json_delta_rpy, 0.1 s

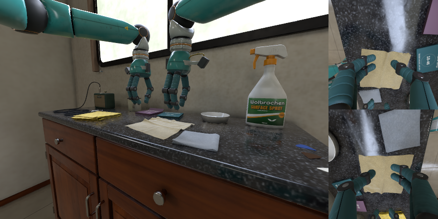R 525 231 906, 8 8 -99, -100 5 -7, 33, tips 0 -26 145, 12 25 147, -12 25 147. L 539 396 910, 0 0 -100, 100 -5 0, 33, tips 0 25 145, 12 -25 147, -12 -25 147. Head 33 8. Camera 170 51 941, 83 54 -14, 55 -84 0

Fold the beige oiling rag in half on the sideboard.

{"right": {"position": {"x": 0.3, "y": 1.0, "z": -9.5}, "rotation": {"roll": 0.3, "pitch": 1.4, "yaw": -1.2}}, "left": {"position": {"x": 3.1, "y": -3.9, "z": -10.5}, "rotation": {"roll": -0.1, "pitch": 0.2, "yaw": -1.3}}}
